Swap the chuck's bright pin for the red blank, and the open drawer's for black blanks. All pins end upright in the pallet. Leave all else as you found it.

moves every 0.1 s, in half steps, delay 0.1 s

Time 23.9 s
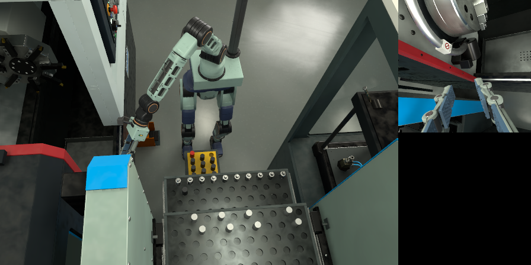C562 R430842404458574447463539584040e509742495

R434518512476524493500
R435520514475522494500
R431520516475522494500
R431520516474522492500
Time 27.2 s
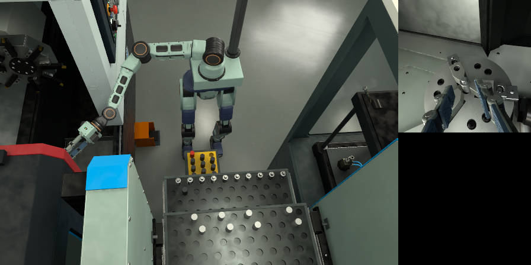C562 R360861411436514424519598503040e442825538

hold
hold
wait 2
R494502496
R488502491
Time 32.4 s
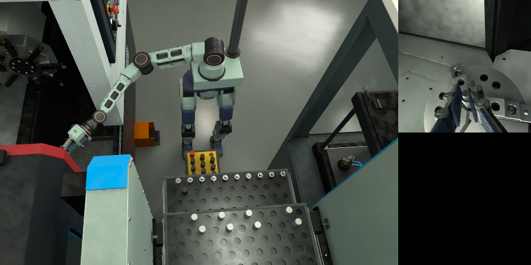C562 R348862408436513424518598502013e443834529

R500498511
R500498511
R500498511
R499498509
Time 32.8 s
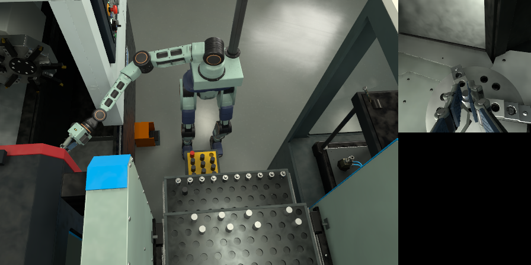C562 R348862410436513424518598502013e443834531

hold
hold
hold
R513498500501498502500
R524498502503496503500
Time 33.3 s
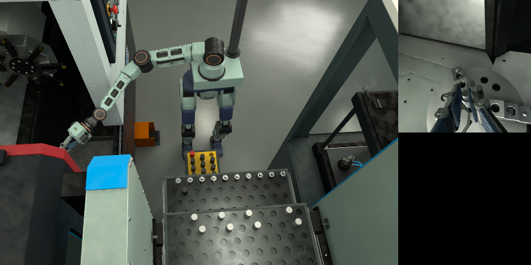C562 R347862411436513424518598502013e443834532

R534496507504496505500
R541498509506494506500
R549498508509492507500
R551500507512490511500
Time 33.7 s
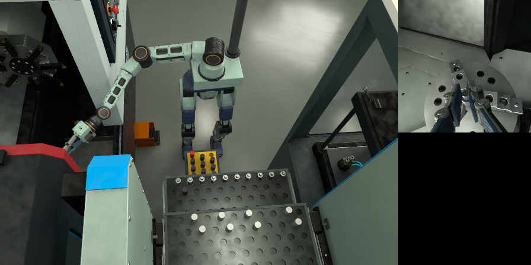C562 R354862412438513423514599506013e442830538

R546500505514486514500
R543500502519482517500
R540500501521482518500
R542498498519482519500
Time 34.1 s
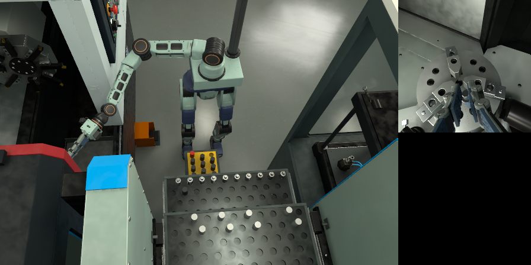C562 R365863413444516418503598518013e442824544

R544500497520482521500
R542500500522482520500
R544498499522480520500
R542500500521480518500
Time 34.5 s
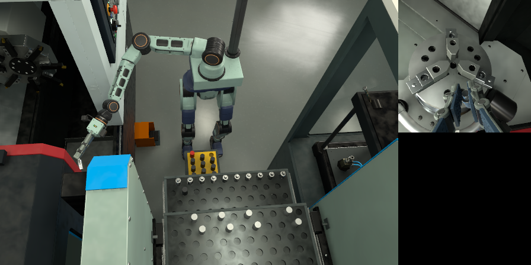C562 R374863414453522415484593532013e442816547

R540500501521482518500
R540500501520482521500
R542500500520482521500
R540500501521482518500
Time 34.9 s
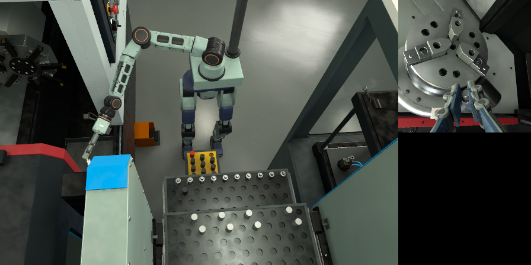C562 R383863414461529413466583543013e443808548

R540498499521482518500
R540498499522482520500
R544500497522482520500
R544500497521482518500
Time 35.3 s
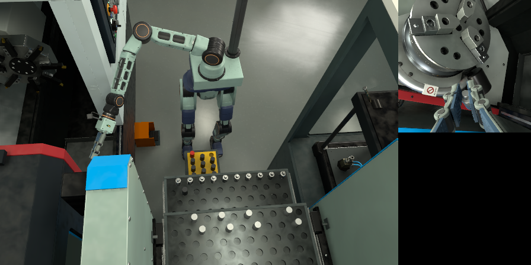C562 R391863414468538413448569550013e444798547

R542500500521482518500
R540500501522480520500
R542500500522482520500
R544500499521482518500
